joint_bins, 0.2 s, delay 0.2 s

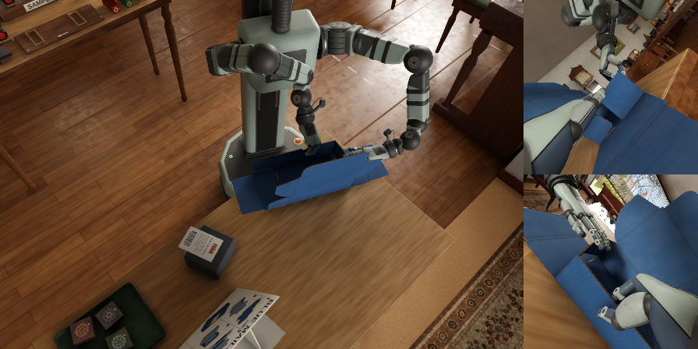R joints 130 -10 66 128 70 17 42, 387 28 832, 9 0 -100, 99 7 9, 0, tips 13 31 104, 17 40 105, 3 40 105, -10 40 102. L joints 110 39 8 87 -58 -44 -84, 463 171 795, 1 -55 -84, -2 84 -55, 25, tips 46 -87 62, 23 -120 81, 3 -129 85, -15 -122 81. Torso joints 605. Base. Camera 1161 -399 2017, -52 16 -84, 28 96 1

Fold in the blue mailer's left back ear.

128 128 128 128 128 128 128 0 128 128 128 128 128 128 128 128 128 128 128 128 126 128 126 130 128 130 124 80 128 128 128 128 128 128 128 128 128 128 128 128 128 128 128 128
